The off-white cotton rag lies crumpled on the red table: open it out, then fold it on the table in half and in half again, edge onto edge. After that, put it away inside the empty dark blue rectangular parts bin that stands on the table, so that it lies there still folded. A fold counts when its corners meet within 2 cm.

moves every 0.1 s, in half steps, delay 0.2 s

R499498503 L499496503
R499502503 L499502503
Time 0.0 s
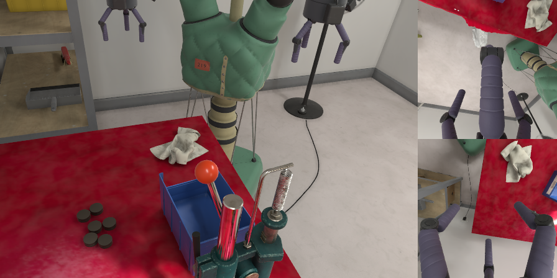C537 R444595497500600500590500456102e452499578 L564578440500600500410500544102e586499523

R499514503e499520494 L499514503e497520495
R499532503e499536494 L499532503e497536495
R500552504e498550492 L500550504e499550494
R499556503e497556495 L502554504e499554494
R499558503e497558495 L501556502e499556494
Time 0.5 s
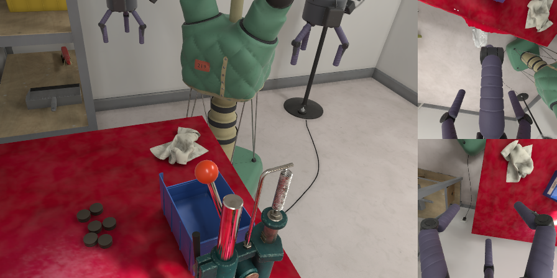C537 R444598497500600500590500456102e451503577 L564582440500600500410500544102e586503523

R501554502e500558496 L499554503e497558495
R501548502e500554496 L499548503e497556495
R499546503e500552496 L499544503e498554496
R499544503e498552496 L500542504e498552496
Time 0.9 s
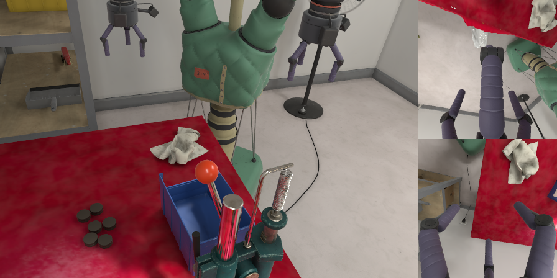C537 R444609497500600500590500456102e451512577 L564592440500600500410500544102e586512523

R499540503e500552500 L499540503e496554497
R499526503e500542500 L499526503e497544499
L499510503
hold
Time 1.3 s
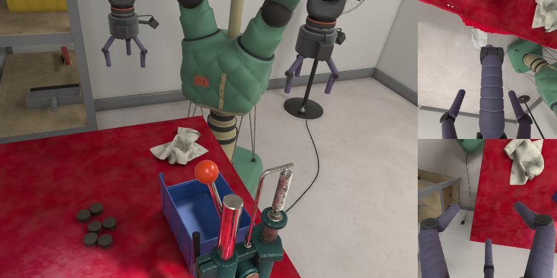C537 R444616497500600500590500457102e451520577 L564600440500600500410500544102e586520523

hold
hold
hold
hold
